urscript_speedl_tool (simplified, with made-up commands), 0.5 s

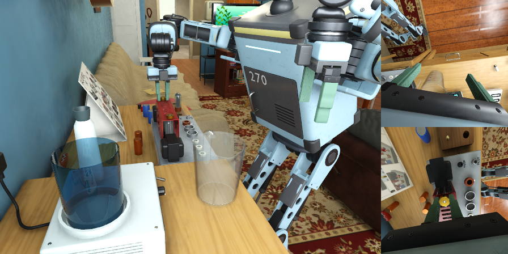R -107 312 1003, 0 100 0, 97 0 26, 22. L 240 164 485, -1 100 0, -15 0 -99, 110. Base. Camera 496, 0 40 92, 100 -1 0

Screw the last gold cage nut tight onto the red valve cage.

right: speedl(in_tool([0.000, 0.000, 0.000, 0.00, 0.00, 0.01]), a=5)
right: rq_move(172)
left: speedl(in_tool([0.000, 0.000, 0.000, 0.00, 0.00, 0.00]), a=5)
left: rq_move(0)
set_base([0.000, 0.000, 0.000])
